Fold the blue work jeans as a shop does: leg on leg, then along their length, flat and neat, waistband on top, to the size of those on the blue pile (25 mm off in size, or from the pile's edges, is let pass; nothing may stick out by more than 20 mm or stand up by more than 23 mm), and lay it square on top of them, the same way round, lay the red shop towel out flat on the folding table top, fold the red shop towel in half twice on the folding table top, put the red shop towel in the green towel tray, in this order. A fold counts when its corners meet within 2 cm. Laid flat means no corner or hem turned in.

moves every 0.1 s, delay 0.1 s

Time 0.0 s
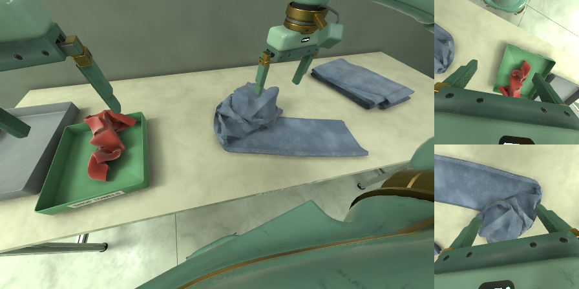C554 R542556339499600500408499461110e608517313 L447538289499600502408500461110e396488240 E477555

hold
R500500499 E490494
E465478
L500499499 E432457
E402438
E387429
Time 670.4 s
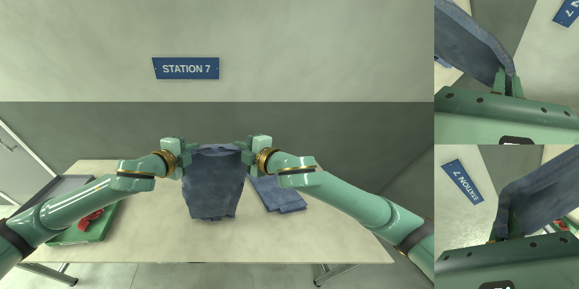C536 R517572348451531582501594465009e607582282 L485571347547530583500406534008e396582279 E500537

Re499507508 Le501508508
Re499508509 Le501508508
Re498508509 Le501508509
Re498508510 Le502508509
Re498508510 L499497499e502509510
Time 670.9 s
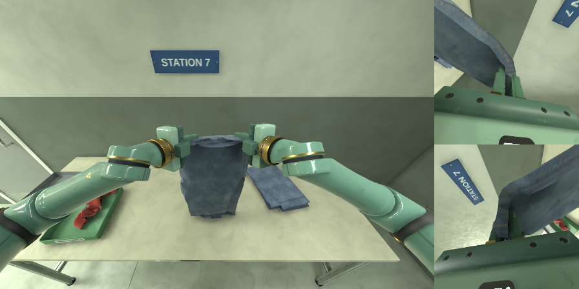C536 R517563348451531582501594465009e607578287 L485562347547530583500406534008e397578283 E500537

Re498509511 Le502509511
Re497508511 Le502508511
Re497508511 Le502508511
Re497507511 Le503508511
Re497507511 Le503508511
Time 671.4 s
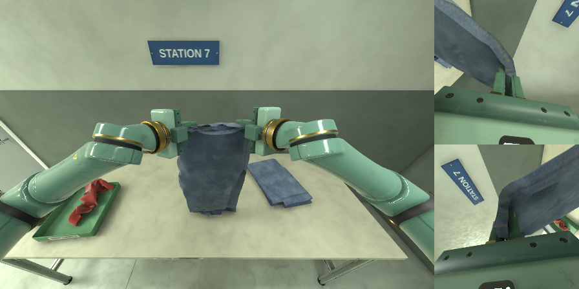C536 R517551347451531582501594465009e605571291 L485550346547530583500406534008e398571288 E500537

Re497507511 Le503507510
Re497506510 Le503506510
Re497505510 Le503505510
Re497505510 Le503505510
Re496506510 Le503505510
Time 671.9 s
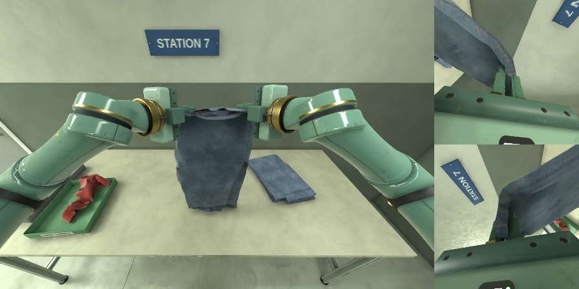C536 R517539346451531582501594465009e604562296 L485538345547530583500406534008e400562293 E500537

Re496505510 Le503505509
Re497504509 Le503505509
Re497504509 Le503505509
Re496504509 Le503504508
Re496504508 L499498499e503504508
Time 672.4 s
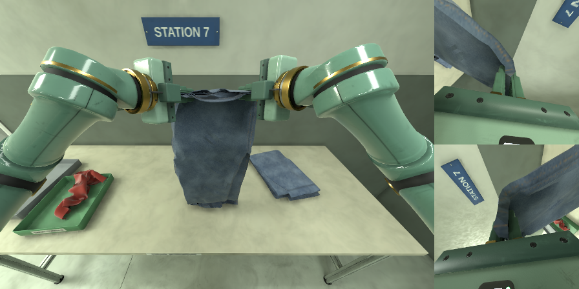C536 R517527344451531582501594465009e602553299 L485525344547530583500406534008e401553296 E500537

Re497503508 Le503504507
Re497503507 Le503504507
Re497503507 Le503503506
Re497503506 Le503503506
Re497502505 Le502502505
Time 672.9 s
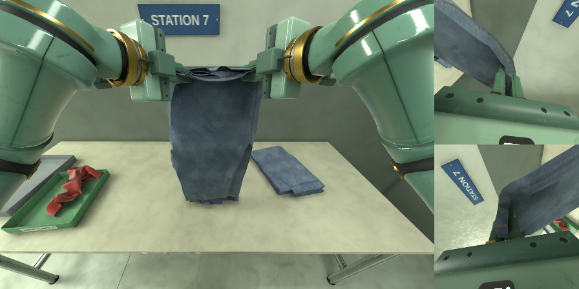C536 R517515342451531582501594465009e600544300 L485514341547530583500406534008e403544297 E500537

Re497502504 Le502502504
Re498502503 Le502502503
Re498502503 L499499498e501502503
Re499502503 Le501502503
R501500499
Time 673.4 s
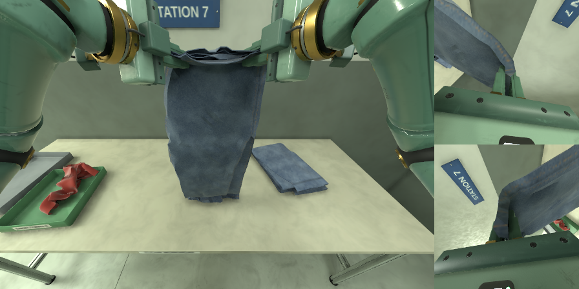C536 R517508340451531582501594465009e598538301 L485506340547530583500406534008e404538298 E500537

R501499499e499501501 Le501501502
hold
Re499501501 L499500499e501502501
Re499500501 Le500501501
hold
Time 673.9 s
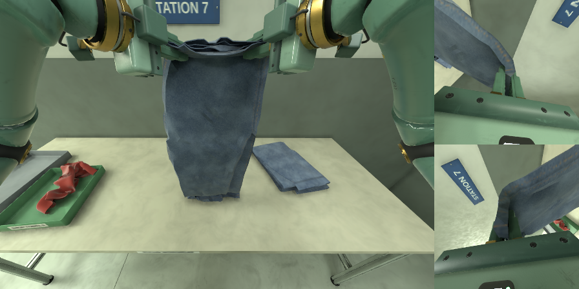C536 R517505339451531582501594465009e598536300 L485504339547530583500406534008e405536298 E500537

L499499499
hold
hold
hold
hold
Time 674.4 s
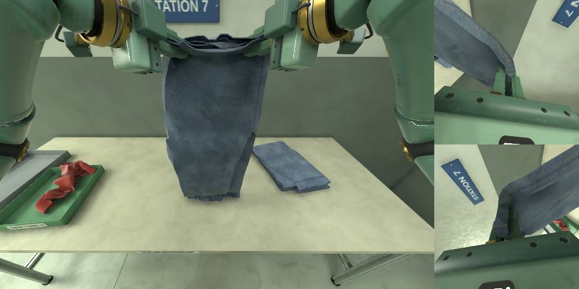C536 R517504339451531582501594465009e598535300 L485503339547530583500406534008e405535298 E500537

hold
hold
hold
hold
hold
hold
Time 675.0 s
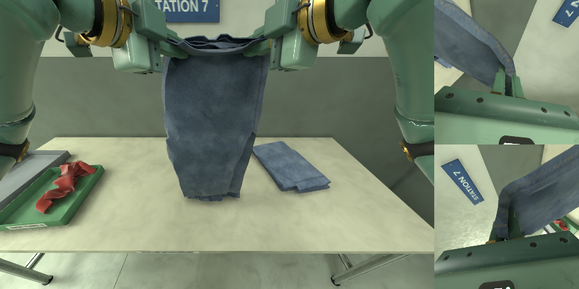C536 R517504339451531582501594465009e598535300 L485503339547530583500406534008e405535297 E500537

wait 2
R501508510 L499506511
R500517521 L499513522
R500521526 L499517527
R500520525500501500500 L498518527501500500500
R500520522 L498518524
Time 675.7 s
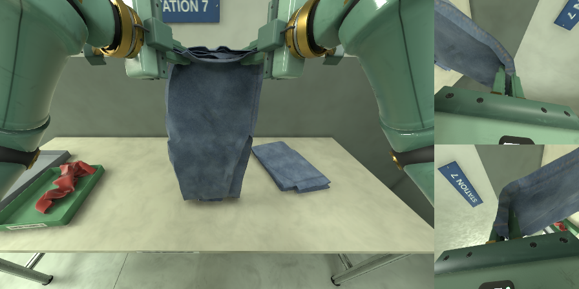C536 R517511348451531582501594465009e597544301 L485509348547530583500406534008e406544298 E500537

R500520521501501500500 L498518523
R501521522 L499519524
R501522523 L499520525
R501521523 L498521525
R501520522 L498520524
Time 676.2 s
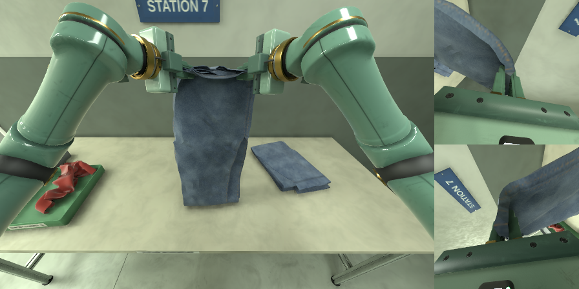C536 R516523360452531582501594465009e595554301 L485519361547530583500406534008e408554298 E500537

R502520522 L498519524
R503520523 L499518523e507516499
R503520523 L500519523
R503520523 L499521524
R502521523e493514499 L498522524
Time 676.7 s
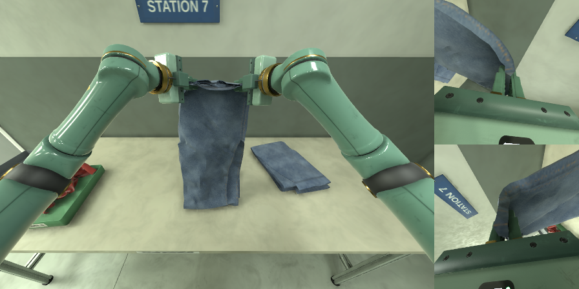C536 R516534373452531582501594465009e593561300 L485531374547530583500406534008e411562298 E500537

R502520523 L498523524
R501521522 L498522524
R500522521 L498522524
R500523521 L498521522
R501522522 L498522521
